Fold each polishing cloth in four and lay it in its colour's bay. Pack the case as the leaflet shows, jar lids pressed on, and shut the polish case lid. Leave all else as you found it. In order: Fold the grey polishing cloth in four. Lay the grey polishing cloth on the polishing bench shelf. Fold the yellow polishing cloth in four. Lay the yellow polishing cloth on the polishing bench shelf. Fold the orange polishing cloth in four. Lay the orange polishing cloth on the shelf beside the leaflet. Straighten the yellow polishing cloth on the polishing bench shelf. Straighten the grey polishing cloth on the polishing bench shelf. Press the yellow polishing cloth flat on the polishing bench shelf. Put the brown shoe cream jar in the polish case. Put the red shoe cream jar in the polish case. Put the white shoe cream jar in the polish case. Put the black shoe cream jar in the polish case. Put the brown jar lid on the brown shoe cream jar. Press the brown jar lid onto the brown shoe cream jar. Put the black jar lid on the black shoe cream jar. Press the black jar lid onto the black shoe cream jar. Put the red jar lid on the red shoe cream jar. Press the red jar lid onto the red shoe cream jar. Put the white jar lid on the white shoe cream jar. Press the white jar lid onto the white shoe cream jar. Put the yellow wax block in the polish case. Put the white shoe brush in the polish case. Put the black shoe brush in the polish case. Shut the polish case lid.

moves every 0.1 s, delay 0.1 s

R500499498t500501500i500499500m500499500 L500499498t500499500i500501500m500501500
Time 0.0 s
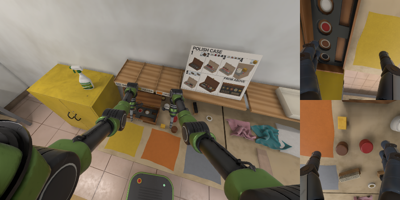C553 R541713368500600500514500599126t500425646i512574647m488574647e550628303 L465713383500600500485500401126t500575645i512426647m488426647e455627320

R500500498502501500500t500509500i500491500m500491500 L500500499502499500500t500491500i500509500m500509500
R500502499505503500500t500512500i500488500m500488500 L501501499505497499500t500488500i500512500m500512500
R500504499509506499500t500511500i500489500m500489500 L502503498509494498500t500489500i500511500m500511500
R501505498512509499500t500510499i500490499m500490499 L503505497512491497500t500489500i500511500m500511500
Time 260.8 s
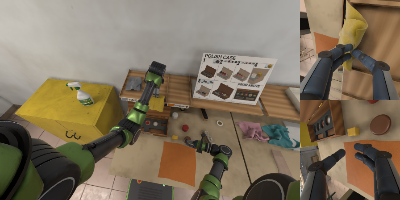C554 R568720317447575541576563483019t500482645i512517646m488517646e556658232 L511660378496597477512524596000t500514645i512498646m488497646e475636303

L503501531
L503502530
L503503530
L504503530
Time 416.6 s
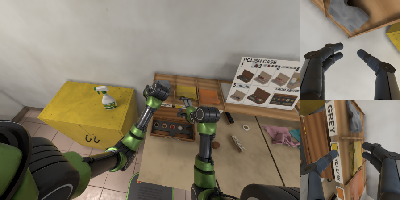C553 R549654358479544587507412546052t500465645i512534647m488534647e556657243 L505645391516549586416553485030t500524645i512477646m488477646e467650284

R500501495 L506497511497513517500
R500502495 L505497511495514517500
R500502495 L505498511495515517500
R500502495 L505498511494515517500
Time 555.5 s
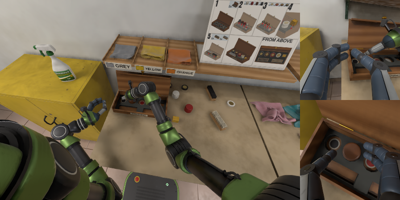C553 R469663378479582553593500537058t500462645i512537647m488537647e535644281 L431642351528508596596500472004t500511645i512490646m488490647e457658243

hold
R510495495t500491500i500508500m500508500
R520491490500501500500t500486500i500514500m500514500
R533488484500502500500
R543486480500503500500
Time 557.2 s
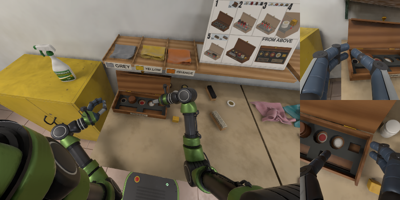C553 R519656365485582556597500525085t500448645i512551647m488551647e555655264 L431642351528508596596500472004t500511645i512490646m488490647e457658243

R556503492499505500500
R556505494500505500500
R556507496500505499500
R555509497500505499500
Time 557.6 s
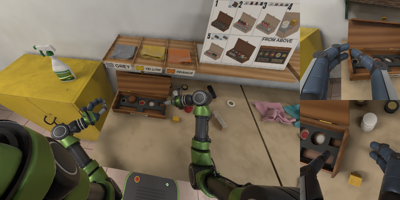C553 R538657362488582556598500520085t500448645i512551647m488551647e559656260 L431642351528508596596500472004t500511645i512490646m488490647e457658243

R556510498
R555511499500504500500
R547510500500504500500
R537509500
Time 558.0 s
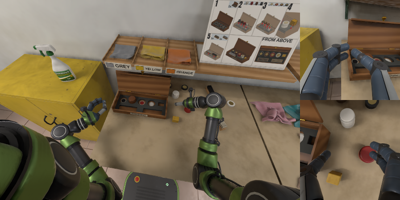C553 R558661362491582557599500515085t500448645i512551647m488551647e563656259 L431642351528508596596500472004t500511645i512490646m488490647e457658243

R523509499
R512510499
R505512499
R503514499
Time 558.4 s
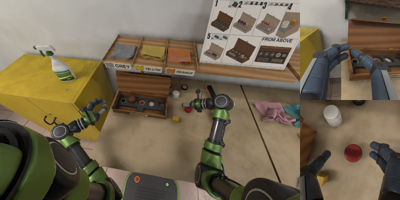C553 R567664362493582557599500513085t500448645i512551647m488551647e565656259 L431642351528508596596500472004t500511645i512490646m488490647e457658243

R502516499
R502518500
R502518500
R502519500
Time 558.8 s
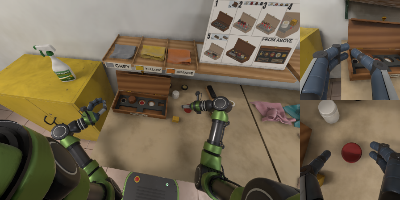C553 R568669362493582557599500512085t500448645i512551647m488551647e565656257 L431642351528508596596500472004t500511645i512490646m488490647e457658243

R502516500
R501512499
R500507499
R500503499
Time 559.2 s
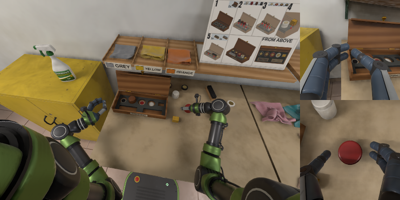C553 R569675362493582557599500512085t500448645i512551647m488551647e565657255 L431642351528508596596500472004t500511645i512490646m488490647e457658243

hold
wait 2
Rt500505500i500496500m500495500
R499500498
Rt500505500i500496500
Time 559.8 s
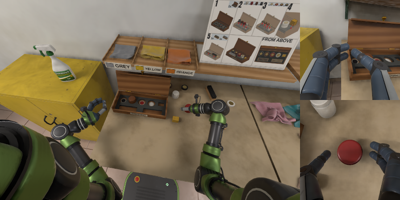C553 R569676362493582557599500512084t500449645i512550647m488550647e564657255 L431642351528508596596500472004t500511645i512490646m488490647e457658243

R498501498t500505500i500496500m500495500
Rt500505500i500496500m500495500
Rt500505500i500495500m500495500
Rt500505500i500495500m500495500
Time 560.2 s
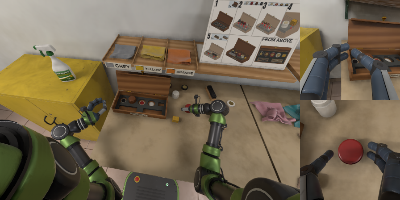C553 R568676362493582557599500512072t500455645i512545647m488544647e564657255 L431642351528508596596500472004t500511645i512490646m488490647e457658243

Rt500505500i500495500m500495500
Rt500505500i500495500m500495500
Rt500505500i500495500m500495500
Rt500505500i500495500m500495500
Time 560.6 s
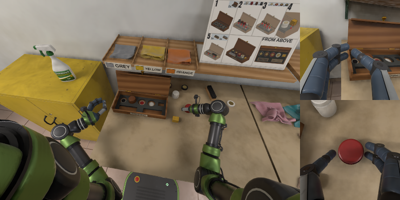C553 R568676362493582557599500512061t500461645i512540647m488539647e564657254 L431642351528508596596500472004t500511645i512490646m488490647e457658243

Rt500505500i500495500m500495500
Rt500505500i500495500m500495500
Rt500505500i500495500m500495500
R500498499t500501500i500495500m500499500
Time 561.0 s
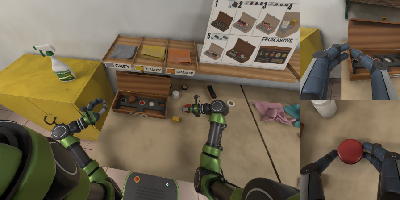C553 R568676362493582557599500512051t500466646i512535647m488534647e564657254 L431642351528508596596500472004t500511645i512490646m488490647e457658243

R499494499t500502499i500498499m500498499
R499490499t500508498i500495499m500494499
R499484499t500513497i500492498m500490498
R499480499t500514497i500490498m500489498
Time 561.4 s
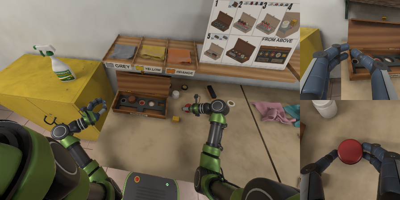C553 R568675362493582557599500512048t500468645i512533647m488533647e564657255 L431642351528508596596500472004t500511645i512490646m488490647e457658243

R499477499i500489498
R498476500t500513497m500489498
R499479500
R498482500
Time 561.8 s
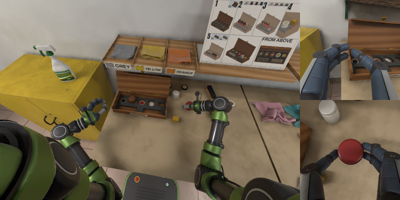C553 R568668362493582557599500512047t500469645i512533647m488533647e565656257 L431642351528508596596500472004t500511645i512490646m488490647e457658243

R492483499
R484481499500499500500
R474478499500498500500
R465477499500497500500
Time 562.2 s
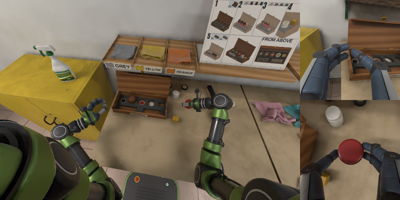C553 R565662362493582557599500513047t500469645i512533647m488533647e565656259 L431642351528508596596500472004t500511645i512490646m488490647e457658243

R458479499500496500500
R453483500500496500500
R451488501500495500500
R450493502500495500500
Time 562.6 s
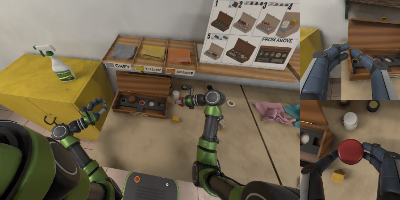C553 R551656362491582556599499517047t500469645i512533647m488533647e563655261 L431642351528508596596500472004t500511645i512490646m488490647e457658243

R449496502500495500500
R448498503500495501500
R447498503500495501500
R448499503501495501500
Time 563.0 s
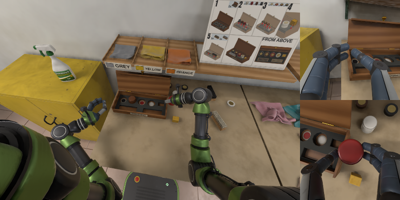C553 R537655363488582556598499521047t500469645i512533647m488533647e559655263 L431642351528508596596500472004t500511645i512490646m488490647e457658243

R448499504501495500500
R448500505501495500500
R449501507500495500500
R449502509500495501500
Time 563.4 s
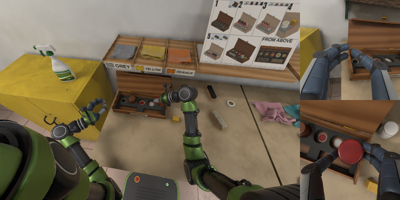C553 R518655365485582555596499527047t500469645i512533647m488533647e554654266 L431642351528508596596500472004t500511645i512490646m488490647e457658243

R450504512500495501500
R451507514500495501500
R452507515501495500500
R454508515501495500500
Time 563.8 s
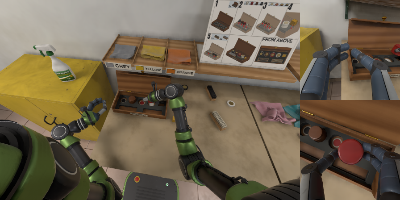C553 R501657369482582554595500532047t500469645i512533647m488533647e549652271 L431642351528508596596500472004t500511645i512490646m488490647e457658243

R461506513501495500500
R470505510
R482506506500498501500
R490508503
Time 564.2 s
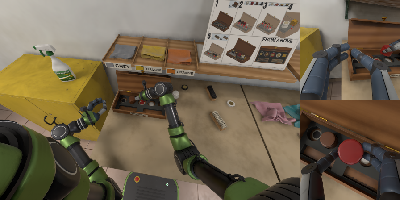C553 R489659374480582554593499537047t500469645i512533647m488533647e544649276 L431642351528508596596500472004t500511645i512490646m488490647e457658242

R495511501
R497514501
R498516502
R498516502
